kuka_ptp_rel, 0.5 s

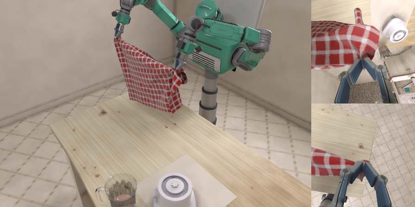R joints 147 30 53 78 -60 -76 36, 604 -275 1420, 48 0 -88, 0 -100 0, 4. L joints 141 33 64 77 -69 -82 -141, 607 273 1419, 48 0 -88, 0 100 0, 4. Torso joints 420. Base. Camera 1409 1129 2040, -50 -64 -58, -78 62 -2

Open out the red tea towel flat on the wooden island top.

R: PTP_REL {A1 -0.04, A2 -0.02, A3 0.00, A4 -0.05, A5 0.00, A6 0.00, A7 -0.02}
R: GRIP(6.0)
L: PTP_REL {A1 -0.03, A2 -0.02, A3 0.00, A4 -0.05, A5 0.00, A6 0.01, A7 -0.03}
L: GRIP(0.0)
